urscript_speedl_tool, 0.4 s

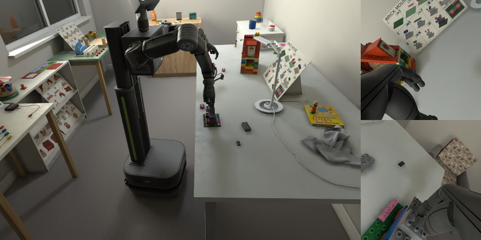R 133 685 1173, 0 100 0, -4 0 -100, 0, tips 13 39 102, 20 39 104, 5 39 104, -8 35 52, -18 34 47. L 195 620 1761, 0 100 0, -100 0 2, 52, tips 13 -7 104, 20 -71 105, 6 -72 105, -8 -34 55, -18 -33 50. Base. Camera 1527, -3 55 84, 100 6 0

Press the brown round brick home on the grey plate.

speedl(in_tool([0.001, 0.000, -0.052, 0.00, 0.00, 0.00]), a=5) # right
rq_move(255) # right
set_thumb([0.000, 0.000, 0.000]) # right
set_index([0.001, 0.003, 0.002]) # right
set_middle([-0.002, 0.003, 0.001]) # right
set_ring([0.000, 0.000, 0.000]) # right
set_little([0.002, 0.000, 0.004]) # right
speedl(in_tool([0.001, -0.002, 0.001, 0.00, 0.00, 0.00]), a=5) # left
rq_move(91) # left
set_thumb([0.000, 0.000, 0.000]) # left
set_index([0.000, 0.000, 0.000]) # left
set_middle([0.000, 0.000, 0.000]) # left
set_ring([0.000, 0.000, 0.000]) # left
set_little([0.000, 0.000, 0.000]) # left
set_base([0.000, 0.000, 0.000])
